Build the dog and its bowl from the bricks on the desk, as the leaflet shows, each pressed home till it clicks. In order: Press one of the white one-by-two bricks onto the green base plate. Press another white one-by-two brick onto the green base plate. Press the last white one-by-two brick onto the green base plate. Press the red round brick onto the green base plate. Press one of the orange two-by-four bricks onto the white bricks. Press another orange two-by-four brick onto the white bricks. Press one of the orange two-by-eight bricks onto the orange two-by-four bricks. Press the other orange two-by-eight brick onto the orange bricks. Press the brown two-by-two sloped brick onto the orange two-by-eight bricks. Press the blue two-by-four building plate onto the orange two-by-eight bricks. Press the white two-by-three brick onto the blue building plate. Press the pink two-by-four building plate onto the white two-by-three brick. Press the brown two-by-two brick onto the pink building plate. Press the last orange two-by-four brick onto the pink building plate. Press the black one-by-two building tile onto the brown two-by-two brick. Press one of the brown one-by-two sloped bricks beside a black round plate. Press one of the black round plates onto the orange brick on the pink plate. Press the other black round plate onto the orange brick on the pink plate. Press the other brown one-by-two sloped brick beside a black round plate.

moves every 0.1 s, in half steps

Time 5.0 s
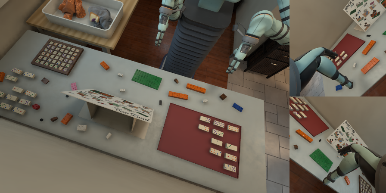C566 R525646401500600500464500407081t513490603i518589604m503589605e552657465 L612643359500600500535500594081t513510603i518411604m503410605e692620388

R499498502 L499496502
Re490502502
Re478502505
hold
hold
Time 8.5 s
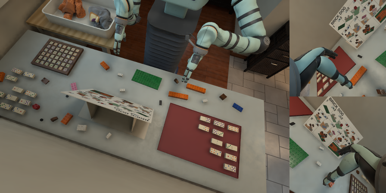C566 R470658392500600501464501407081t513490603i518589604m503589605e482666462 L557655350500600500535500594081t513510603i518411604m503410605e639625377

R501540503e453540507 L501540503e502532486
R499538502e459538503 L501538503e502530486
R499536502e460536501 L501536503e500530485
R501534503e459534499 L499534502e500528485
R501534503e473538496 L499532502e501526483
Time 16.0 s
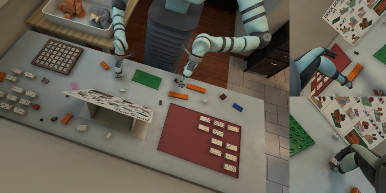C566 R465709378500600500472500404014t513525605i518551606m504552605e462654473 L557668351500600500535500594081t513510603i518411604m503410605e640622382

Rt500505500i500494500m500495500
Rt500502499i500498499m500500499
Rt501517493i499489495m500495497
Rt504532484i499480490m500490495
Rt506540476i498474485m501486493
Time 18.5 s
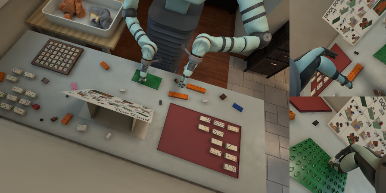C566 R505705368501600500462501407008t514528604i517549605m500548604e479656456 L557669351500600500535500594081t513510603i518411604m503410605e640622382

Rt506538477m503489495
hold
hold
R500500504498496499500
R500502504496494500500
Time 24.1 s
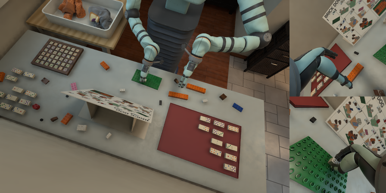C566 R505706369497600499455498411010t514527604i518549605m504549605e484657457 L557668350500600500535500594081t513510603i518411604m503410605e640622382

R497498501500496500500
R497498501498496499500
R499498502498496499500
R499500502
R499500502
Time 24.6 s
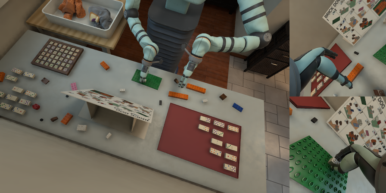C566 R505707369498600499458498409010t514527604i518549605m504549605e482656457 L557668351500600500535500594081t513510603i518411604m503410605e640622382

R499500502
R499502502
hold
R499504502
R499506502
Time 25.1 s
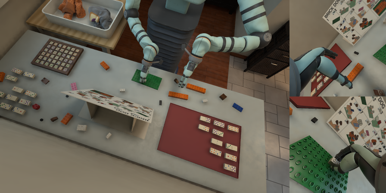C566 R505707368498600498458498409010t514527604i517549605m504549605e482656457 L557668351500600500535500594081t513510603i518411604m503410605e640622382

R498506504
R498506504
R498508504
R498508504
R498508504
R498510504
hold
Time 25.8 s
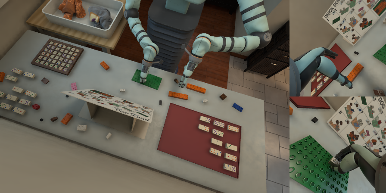C566 R505708368498600498458497409010t514527604i517549605m504549604e482656457 L557668351500600500535500594081t513510603i518411604m503410605e640622382

R499498502500500500500
hold
hold
R498500504
hold
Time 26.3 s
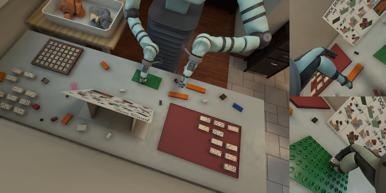C566 R505707368497600498458497409010t514527604i517549605m504549605e482656457 L557668350500600500535500594081t513510603i518411604m503410605e640622381

hold
R497500503500498496500
R496500505500498491500
R494500504499496484500
R491500505497492479500
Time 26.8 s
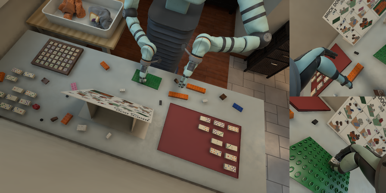C566 R504707369506600497461500408010t514527604i517549605m504549605e480656458 L557668350500600500535500594081t513510603i518411604m503410605e640622382

R494500504496494480500
R497498503497496488500
R497498503499498493500
hold
hold
Rt501518494m499495498
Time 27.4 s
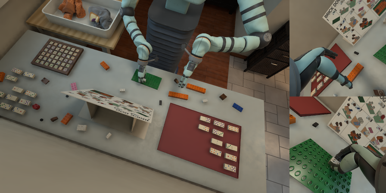C566 R504707369515599496463502407010t514527604i517549605m504549605e476656460 L557668350500600500535500594081t513510603i518411604m503410605e640622382

hold
R501500503
hold
hold
Rt502522492i500486494m501495497
Rt503529487i499481491m501492496
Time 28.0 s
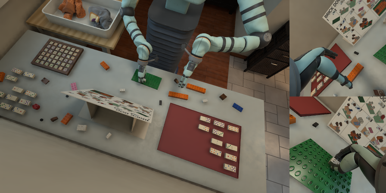C566 R504708369515599496463501407010t513527604i519549605m503549605e476656460 L557668351500600500535500594081t513510603i518411604m503410605e640622382

R501502503t503530486
Rt503530486i497480491m501491496
R501502503
R499504502
hold
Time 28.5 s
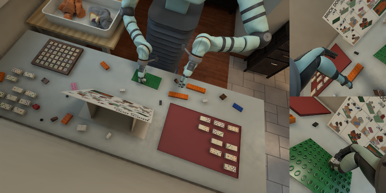C566 R504708369515599496463501407009t513527604i520548605m504549604e476656460 L557668351500600500535500594081t513510603i518411604m503410605e640622382

R502504501
R502506501
R501506503t504531485
R501508503
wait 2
R501510503
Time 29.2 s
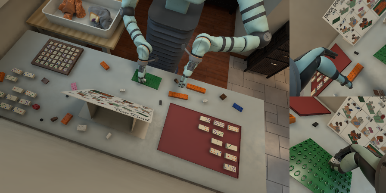C566 R504708369514599495463501407009t513527604i520548605m504548604e476656460 L557668351500600500535500594081t513510603i518411604m503410605e640622381

hold
R501512503
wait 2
R501510503t501517494i498490496m500495498
R501506503t500499500i500499500m500499500
R501504503i500501500m500501500
R501500503t500498500i500502500m500502500
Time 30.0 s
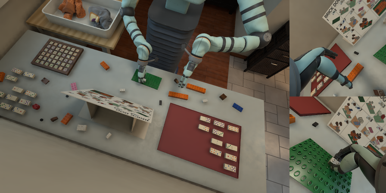C566 R504708369515599496463501407011t513525604i520549605m505549604e476656460 L557668350500600500535500594081t513510603i518411604m503410605e640622381

Rt500498500i500503500m500503500
Rt500498500i501503500m500503500
Rt499495500i500509500m500508501
Ri499510500m499510501
Ri498510500m499511502
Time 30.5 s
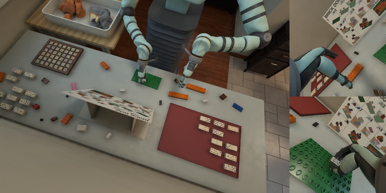C566 R504708369515599496463501407024t513520604i519557605m504555603e476656460 L557668351500600500535500594081t513510603i518411604m503410605e640622382

Rt499500500i498507501m499510503
Ri498504501m499509503
Ri499500501
Rt500501500i499498500m499508503
R499502502501500503500i499496500m499508503
R500500500502500505500
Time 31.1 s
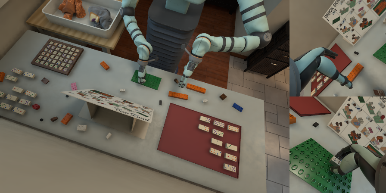C566 R504708369514599496463501407026t513521604i517561606m503558604e476656460 L557668351500600500535500594081t513510603i518411604m503410605e640622381

R501500498503500508500i500496499m499508503
R501498498504498515500i501498500
R501496498504498520500i501499500
R501496498504498515500i501499500
R502498501503500508500m501504502
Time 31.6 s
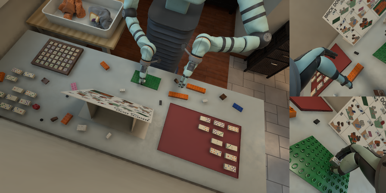C566 R504707368501600499464500407027t513521604i518558605m502564606e480656457 L557668350500600500535500594081t513510603i518411604m503410605e640622381

Rm501501501
Rm501500501
R499498502500498500500m501498500
Rm501497499
R502500501500500500500m500497499
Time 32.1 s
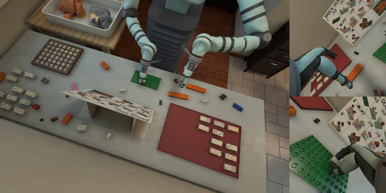C566 R504707368500600500465500406027t513521604i518558605m504563607e480656457 L557668350500600500535500594081t513510603i518411604m503410605e640622382

Rm500497499
Rm500497499
Rt500504500i500495500m500494499
R499496502m500494499
Rt500504500i500494500m500494500
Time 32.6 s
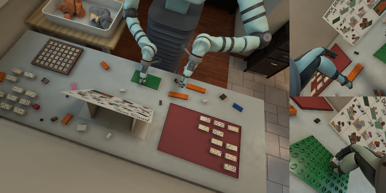C566 R504707368500600500464500407019t513523604i518555606m504556605e480656457 L557668350500600500535500594081t513510603i518411604m503410605e640622382

Rt500504500i500494500m500495500
Rt500504500i500494500m500495500
Rt500499500i500499500m500495500
Rt500501500i500498499m500499500
Rt501510497i499492497m500498498
Rt502521493i499486495m500495497
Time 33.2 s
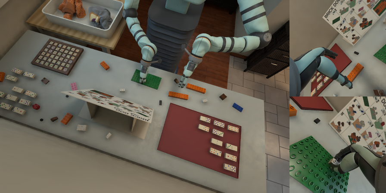C566 R504707368500600500464500407013t513525605i518550605m504551605e480656457 L557668350500600500535500594081t513510603i518411604m503410605e640622382

Rt503528488i499482492m500492496
Ri499482492
hold
R499498502i493485493m500491496
R499500502t506527488
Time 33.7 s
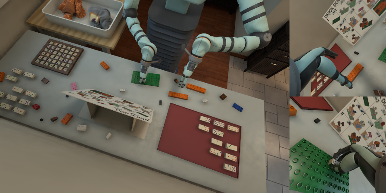C566 R504707368500600500464500407010t510527604i521547605m503551605e480656457 L557668350500600500535500594081t513510603i518411604m503410605e640622382

hold
R499500502
R499502502
hold
R498504504t511527488
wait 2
R499506502
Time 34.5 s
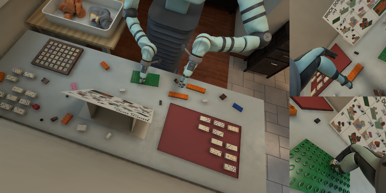C566 R504708368500600500465499406010t508527604i514548605m503551605e480656457 L557668351500600500535500594081t513510603i518411604m503410605e640622382

R499508502
hold
R499510502
hold
R498510504
hold
Rt512527489m501492497
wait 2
Rt512523491i503487495m500494497
R498506504t512519493i503490497m500495498
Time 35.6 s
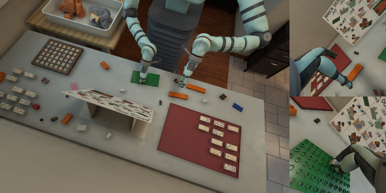C566 R504708368499600499465499406010t509526604i515548605m503550605e480656457 L557668351500600500535500594081t513510603i518411604m503410605e640622381

R501504503t511517494i502492497m500496498e495498498
R502502501t510515496i499493498m500496499
R502500501t508513496i499494498
R501500503t508512497m500497499
R501500503t507511497i500494498
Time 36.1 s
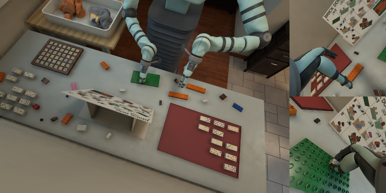C566 R504707368499600500465500406011t511526604i518549605m503551605e479656456 L557668350500600500535500594081t513510603i518411604m503410605e640622381

hold
Rt506511497i499495498
Rt506510497
hold
Rt503504499i500497499m500499499
Rt500499500i501500500m500500501
Ri501501500m500501500
Rt500499500i500502500m500502500
Rt500498500i500503500m500502499
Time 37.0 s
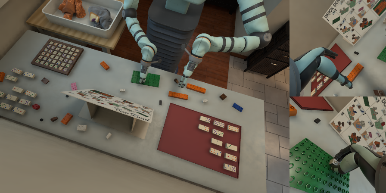C566 R504708368499600500465500406014t511524604i518550605m503553606e479656456 L557668350500600500535500594081t513510603i518411604m503410605e640622382

Rt501496500i500504500m500503500
Rt501492500i500511500m500506500
Rt501492500i499512500
Rt501493500i499510500
Rt501499500i500503500m501502500
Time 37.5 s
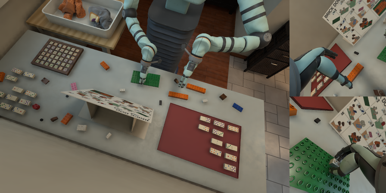C566 R504708368499600500464500407032t513516604i517563605m503558605e479656457 L557668351500600500535500594081t513510603i518411604m503410605e640622382

R499496502t500502500i500498500
R499494502i500497500m501502501
R499488502
R498480504t500501500
R498476504i500499500m499500500
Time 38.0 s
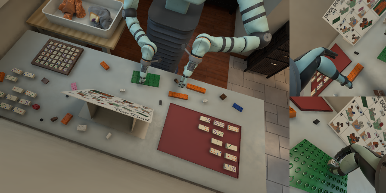C566 R504705368500600500464500407029t513518604i518560605m504560606e479656457 L557668350500600500535500594081t513510603i518411604m503410605e640622382

R501476503
R500482500
R500490500
hold
hold
R498494504500498500500t500502500i500497500m500496500
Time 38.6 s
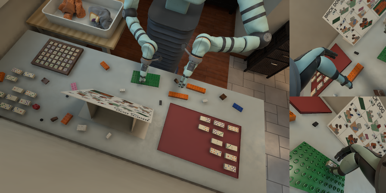C566 R504702368500600500464500407029t513519604i518559605m503560606e480656457 L557668350500600500535500594081t513510603i518411604m503410605e640622382

R498492504500494500500t500504500i500496500m500494500
R499494506500484500500i500496500
R498496508500474500500t500504500i500496500m500494499
R498496508500476500500t500503500i500496500m500494499
R498496505499486497500t500504500i500495500m500495500
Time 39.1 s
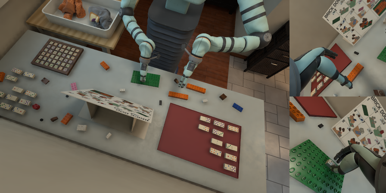C566 R504701369499600500480500402017t513523604i518554605m503552605e474655458 L557668350500600500535500594081t513510603i518411604m503410605e640622382

R498496504499494497500i500495500m500496500
R501498503500498500500t500504500i500495500m500496500
Rt500504500i500495500m500495500
Rt500504500i500495500m500495500
Rt500504500i500495500m500495500
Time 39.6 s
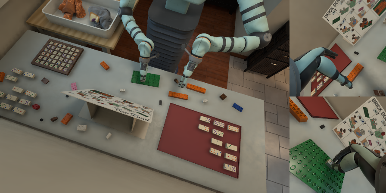C566 R504701370500600500482500402005t513528604i518547605m503546605e473654458 L557668351500600500535500594081t513510603i518411604m503410605e640622382

Rt500504500i500495500
Rt500504500
R499498502t500504500
R499500502t500504500
R499502502t500502499i500497499
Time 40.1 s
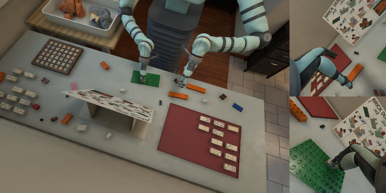C566 R504702369500600500482500402000t513533605i518543606m503541605e473654458 L557668350500600500535500594081t513510603i518411604m503410605e640622382

R501502503t500507498i500494498m501498499
R501502503t501511495i499491496m501496498
Rt501513495i499491496
R499500502
R499502502
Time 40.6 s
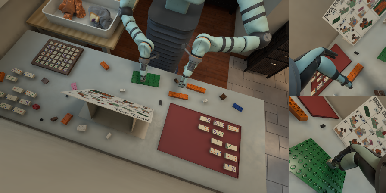C566 R504703370500600500482500402000t512536604i519541605m504540605e473655458 L557668351500600500535500594081t513510603i518411604m503410605e640622382

hold
R499502502
R499504502
R499506502
hold
R500508504i498493497
